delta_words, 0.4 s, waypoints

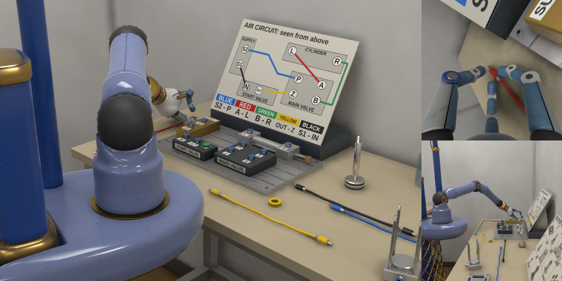R -72 708 1850, 56 61 56, -43 79 -43, 25, tips 0 -21 147, 18 10 146, -18 10 146. Base. Camera 731, 0 40 92, 100 0 0

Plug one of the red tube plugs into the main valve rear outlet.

R right 2 down 11 away 2 tipaway 0 open 1t500500500i500501500m500500500 B500500500
